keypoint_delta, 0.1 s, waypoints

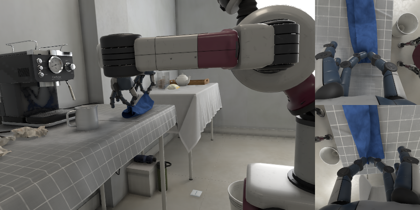R -65 106 1171, -8 99 -10, -92 -3 39, 0, tips 0 -10 146, 23 78 145, 0 7 148, -23 78 145. L -126 134 948, 17 86 47, 91 4 -40, 0, tips 0 9 146, 23 -78 145, 0 -8 147, -23 -78 145. Camera 948, -1 16 99, 100 5 0

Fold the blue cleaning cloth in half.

R529492511496499488496499488t500527483i500500500m500460471r500500500 L500500500500500500500500500t500472483i500500500m500540473r500500500
